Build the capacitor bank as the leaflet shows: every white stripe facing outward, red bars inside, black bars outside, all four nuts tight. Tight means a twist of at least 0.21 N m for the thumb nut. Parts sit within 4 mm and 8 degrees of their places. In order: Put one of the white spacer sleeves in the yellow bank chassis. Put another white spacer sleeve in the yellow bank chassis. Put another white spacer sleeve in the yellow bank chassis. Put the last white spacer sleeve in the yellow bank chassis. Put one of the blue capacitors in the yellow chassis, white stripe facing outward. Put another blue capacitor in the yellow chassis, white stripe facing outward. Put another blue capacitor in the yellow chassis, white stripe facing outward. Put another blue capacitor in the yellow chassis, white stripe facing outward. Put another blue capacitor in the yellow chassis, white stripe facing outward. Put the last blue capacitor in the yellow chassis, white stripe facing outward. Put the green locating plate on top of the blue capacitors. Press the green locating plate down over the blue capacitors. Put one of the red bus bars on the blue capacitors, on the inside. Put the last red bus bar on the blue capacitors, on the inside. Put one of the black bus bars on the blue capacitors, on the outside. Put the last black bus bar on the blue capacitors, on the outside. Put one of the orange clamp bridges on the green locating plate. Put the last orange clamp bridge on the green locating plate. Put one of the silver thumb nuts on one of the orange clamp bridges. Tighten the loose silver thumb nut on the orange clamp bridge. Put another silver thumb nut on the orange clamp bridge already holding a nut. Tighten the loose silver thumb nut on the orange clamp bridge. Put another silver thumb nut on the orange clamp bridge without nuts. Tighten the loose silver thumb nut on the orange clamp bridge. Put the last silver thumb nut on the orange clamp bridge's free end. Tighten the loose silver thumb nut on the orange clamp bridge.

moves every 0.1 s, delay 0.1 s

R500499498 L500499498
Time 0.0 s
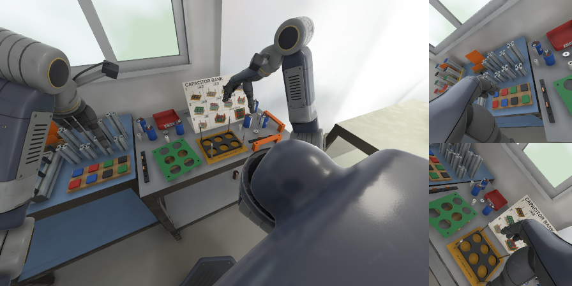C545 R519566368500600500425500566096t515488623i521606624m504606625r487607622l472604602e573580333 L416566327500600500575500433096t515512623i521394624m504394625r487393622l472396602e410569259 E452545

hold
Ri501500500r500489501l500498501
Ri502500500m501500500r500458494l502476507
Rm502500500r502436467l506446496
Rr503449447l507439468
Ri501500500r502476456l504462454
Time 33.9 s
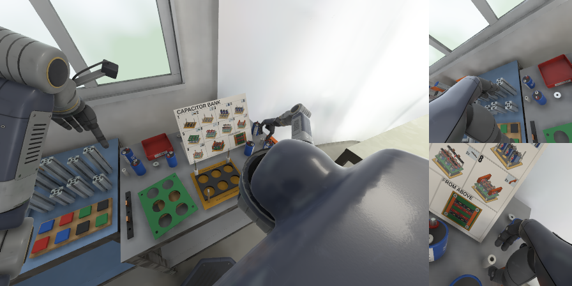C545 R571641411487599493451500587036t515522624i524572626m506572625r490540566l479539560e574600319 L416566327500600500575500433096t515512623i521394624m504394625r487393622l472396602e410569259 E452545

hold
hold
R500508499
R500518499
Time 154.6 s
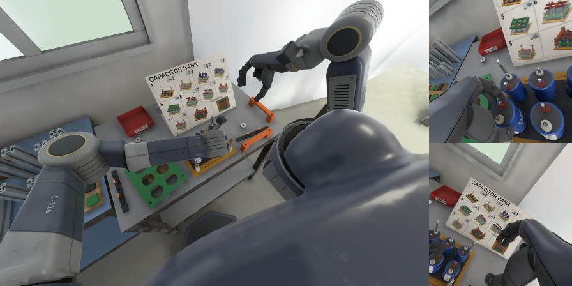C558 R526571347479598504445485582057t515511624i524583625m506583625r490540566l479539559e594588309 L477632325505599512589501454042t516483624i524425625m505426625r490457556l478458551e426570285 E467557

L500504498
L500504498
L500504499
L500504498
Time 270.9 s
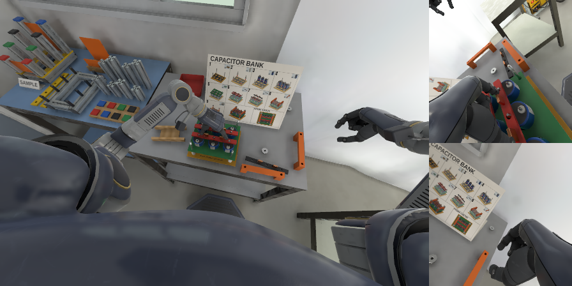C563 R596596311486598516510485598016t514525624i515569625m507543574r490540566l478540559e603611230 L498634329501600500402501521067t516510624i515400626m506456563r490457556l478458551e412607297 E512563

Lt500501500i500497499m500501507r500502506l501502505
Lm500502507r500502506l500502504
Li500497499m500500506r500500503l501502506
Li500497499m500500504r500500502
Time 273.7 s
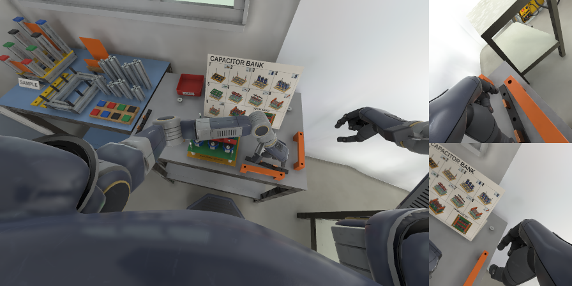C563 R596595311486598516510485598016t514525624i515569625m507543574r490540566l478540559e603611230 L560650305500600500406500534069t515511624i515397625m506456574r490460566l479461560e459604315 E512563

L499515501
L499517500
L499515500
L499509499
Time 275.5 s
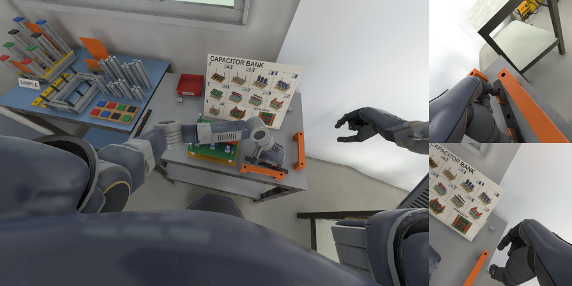C563 R596596311486598516510485598016t514525624i515569625m507543574r490540566l478540559e603611230 L560657306500600500406500534059t515504625i516404627m506456568r491460560l479461555e459606312 E512563

Lm500500497l500500498
Lm500500497r500499497l500499498
hold
Lm500500497
L499495499500500500500m500499498r499499499l500499499
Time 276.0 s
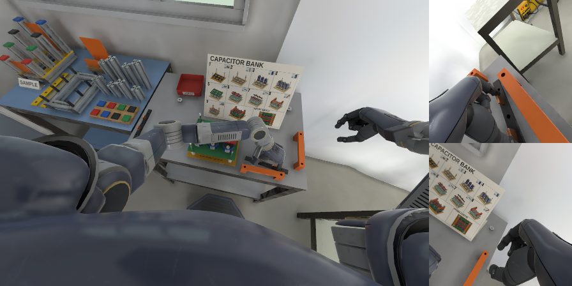C563 R596596311486598516510485598016t514525624i515569625m507543574r490540566l478540559e603611230 L560657306500600500406500534059t515504625i515404627m506456565r491459557l479460552e459606312 E512563

L498486500
L494473501e495491509
L486462503500499500500r500499499l500499499e489488511
L480456504e485488511
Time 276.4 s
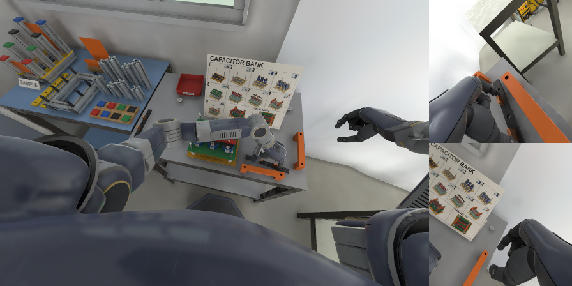C563 R596596311486598516510485598016t514525624i515569625m507543574r490540566l478540559e602611230 L557647307500600500406500534059t515504625i516404627m506455563r490458557l478459552e456603315 E512563

L477455504500499500500e483489510
L474457505500498500500e482489510
L473457507500498500500e481488510
L467464509500498500500e476491506
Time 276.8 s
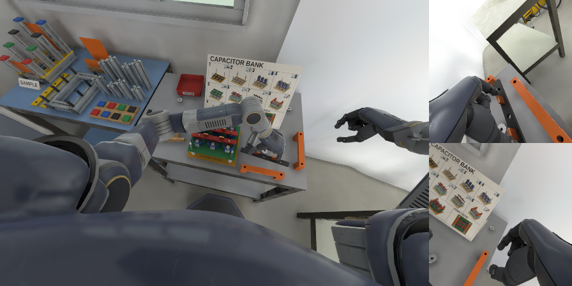C563 R596596311486598516510485598016t514525624i515569625m507543574r490540566l478540559e603611230 L548631309500600501405500532059t515504625i516404627m506455563r490458556l478458551e448599319 E512563

L458477510499497501500e467498499
L452490511499497501500e460505491
L450499511500497500500e457509483
L449505511500497500500e457511478
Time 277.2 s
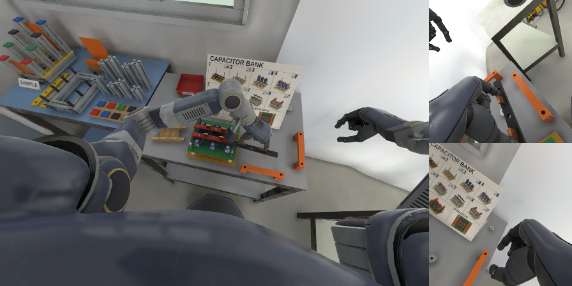C563 R596596311486598516510485598016t514525624i515569625m507543574r490540566l478540559e603611230 L530623313500600500404500528059t515504625i516404627m506455563r490458556l478458551e432600315 E512563

L450507511500497501500e460511475
L451507512500497501500e463510472
L451507513500498500500e466508470
L457507511499498500500e472506473
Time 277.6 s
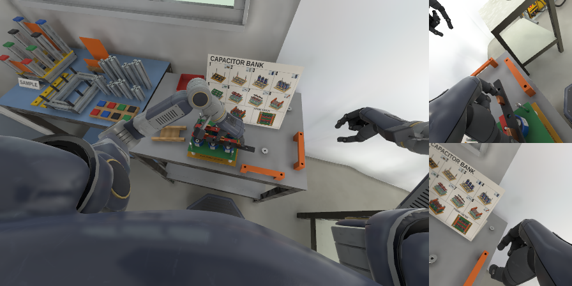C563 R596596311486598516510485598016t514525624i515569625m507543574r490540566l478540559e603611230 L509626318501600501403500523059t515504625i516404627m506455563r490458556l478458551e415605302 E512563

L466505508e480503480
L479503505500499501500e489501488
L491501503e495499496
L497500500
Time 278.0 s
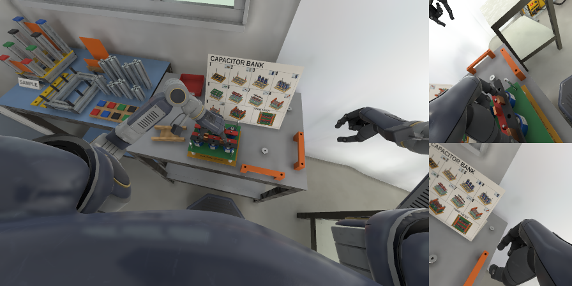C563 R597595311486598516510485598016t514525624i515569625m507543574r490540566l478540559e603611230 L497628322501600501402501521059t515504625i516404627m506455563r490458556l478458551e410606296 E512563

hold
hold
hold
hold
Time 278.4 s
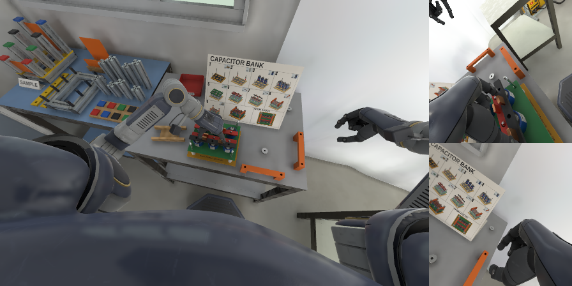C563 R596596311486598516510485598016t514525624i515569625m507543574r490540566l478540559e603611230 L496628322500600500402500521059t515504625i516404627m506455563r490458556l478458551e409606296 E512563

hold
L500499499
hold
L500499499
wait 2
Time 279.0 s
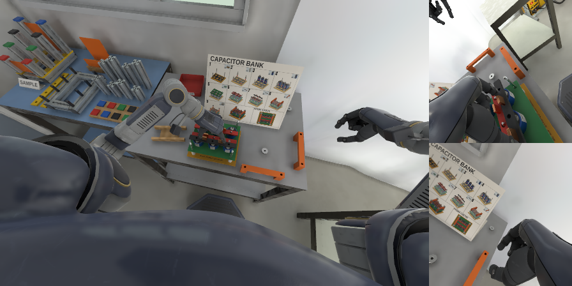C563 R596596311486598516510485598016t514525624i515569625m507543574r490540566l478540559e603611230 L496628322500600500402500521059t515504625i516404627m506455563r490458556l478458551e410606296 E512563

L500500499
L500502498502500499500
L500503497503500499500
L500504498
L500504499501500500500
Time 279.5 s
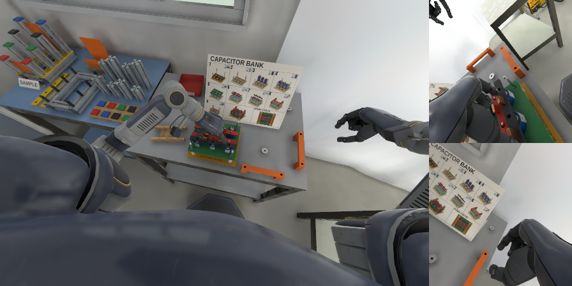C563 R596596311486598516510485598016t514525624i515569625m507543574r490540566l478540559e603611230 L497630322501600503402500521059t515504625i516404627m506455563r490458556l478458551e409607294 E512563

L499504499
L499504499
L500504499
L500504499
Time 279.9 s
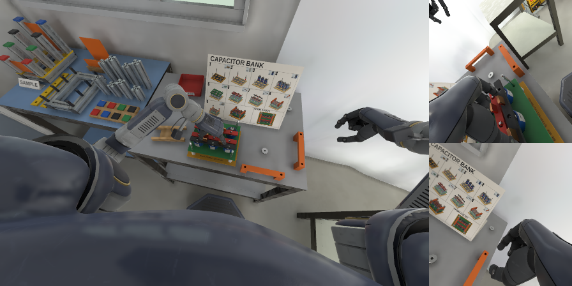C563 R596596311486598516510485598016t514525624i515569625m507543574r490540566l478540559e603611230 L497632322500600503402500521059t515504625i516404627m506455563r490458556l478458551e410608293 E512563

L500504499
L500504499
hold
L500499499
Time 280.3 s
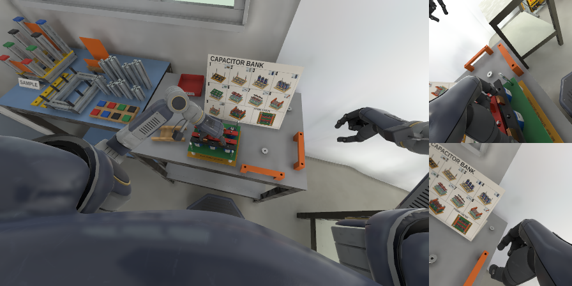C563 R597596311486598516510485598016t514525624i515569625m507543574r490540566l478540559e603611231 L497634322501600504402500521059t515504625i516404627m506455563r490458556l478458551e410609292 E512563

hold
hold
hold
hold
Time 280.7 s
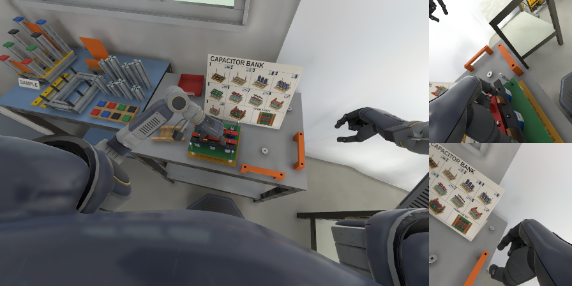C563 R597596311486598516510485598016t514525624i515569625m507543574r490540566l478540559e603611231 L497634322501600504402500521060t515505625i515404626m506455563r490457556l478458551e410609292 E512563

hold
L500500499t501479502i500520502r500499500
Lt501491501i500509501
L499500499t500501500i500499500r500501500
Lt500501500i500498500r500501500
Lt500502500i500497500
Lt500502500i500498500
hold
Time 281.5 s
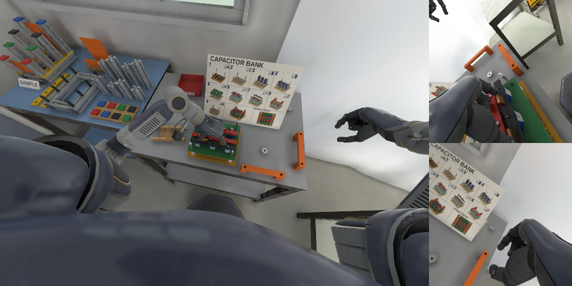C563 R596596311486598516510485598016t514525624i515569625m507543574r490540566l478540559e603611231 L497634322501600503402500521065t515508624i515401626m506455563r490458556l478458551e410609292 E512563

hold
Lt500501500i500498500m500501504r500501502l500501501
Lt500501500i500497499
Lt500501500m500501504l500501501
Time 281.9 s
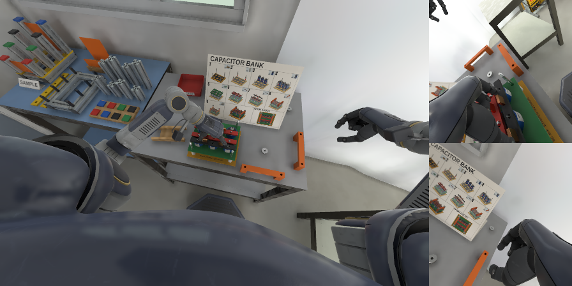C563 R596596311486598516510485598016t514525624i515569625m507543574r490540566l478540559e603611230 L497634322501600503402500521066t515509624i516399625m506456566r490459557l478459552e410609292 E512563

Li500497499m500500505r500500502l501501505
Lt500501500m500500505r500500505l500500504
Lt500501500m500500505l501501503
Li500499500m500500503l500500502
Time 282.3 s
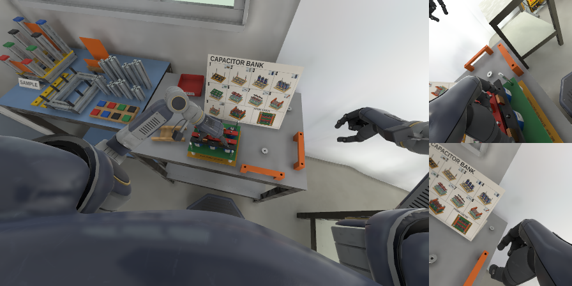C563 R596596311486598516510485598016t514525624i515569625m507543574r490540566l478540559e603611230 L497634322501600503402500521068t515510624i515397624m506457572r490459562l478460556e410609292 E512563

Lt500501500m500500502r500500502
Lr500500502l500500502
Lm500500501
Lr500500502l500500502
hold
L499499499l501500501
L499490499r500501501l501501501
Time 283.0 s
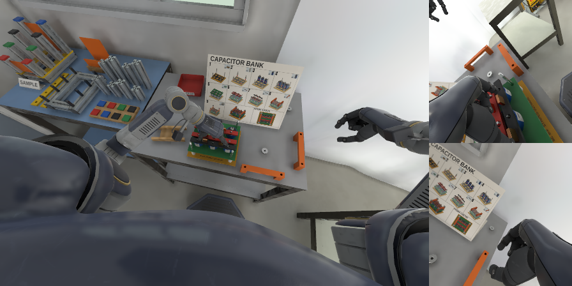C563 R596596311486598516510485598016t514525624i515569625m507543574r490540566l478540559e603611230 L497634322501600503402500521069t515511623i515396624m506457574r490459565l478460559e410609292 E512563

L499478500500499500500
L489478503500495500500
L474486509500488500500
L464495513500484500500
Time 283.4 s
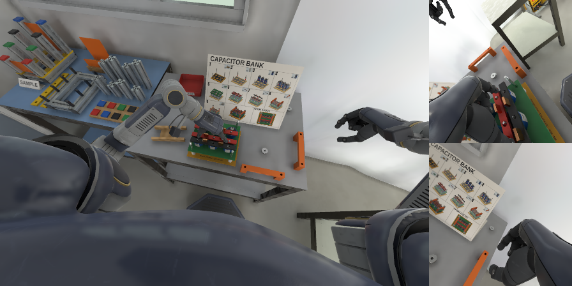C563 R596596311486598516510485598016t514525624i515569625m507543574r490540566l478540559e603611230 L493626323500600504401500515069t515511623i515396624m506457574r490460566l479461560e407607291 E512563

L461501515500483500500
L460504515500482500500e487504469
L461505516499482500500e489503471
L462505517499482500500e492503474
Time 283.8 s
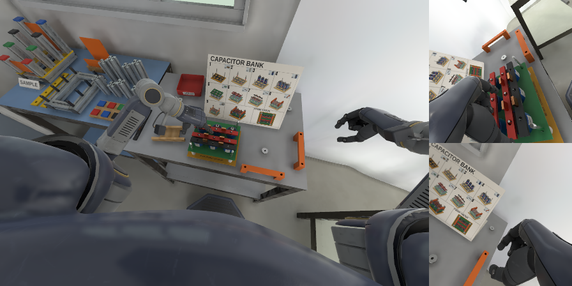C563 R597596311486598516510485598016t514525624i515569625m507543574r490540566l478540559e603611231 L477627330500600503401500489069t515511623i515396624m506457574r490460566l479461560e402609278 E512563

L462505517500482500500
L462504517500482500500
L462504516500482500500
L462506515500482501500
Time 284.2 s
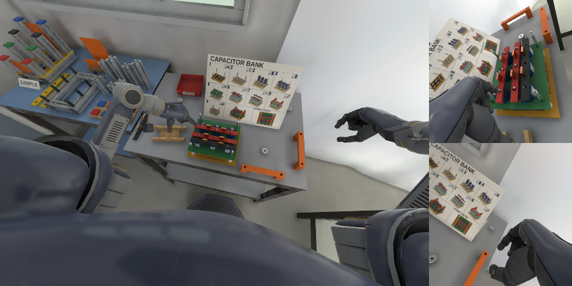C563 R597596311486598516510485598016t514525624i515569625m507543574r490540566l478540559e603611231 L458629338500600502409501459069t515511623i515396624m506457574r490460566l479461560e401611268 E512563

L461508515499482501500
L461509516499482500500e499500488
L461510517500482500500e499500489
L461512517500482500500e501502491
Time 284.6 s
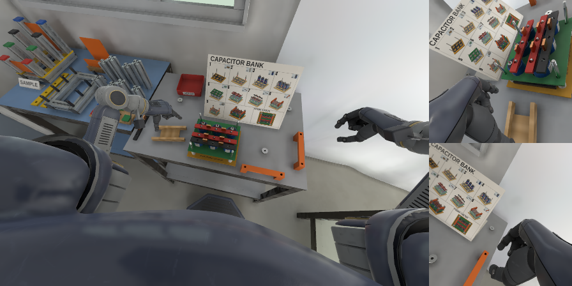C563 R597596311486598516510485598016t514525624i515569625m507543574r490540566l478540559e603611231 L443633344500600501421500438069t515511623i515396624m506457574r490460566l479461560e401612262 E512563

L462514517500482500500e503503493
L461515517500482500500e503503495
L461514517500482500500e502502498
L461514516500481500500e501501499
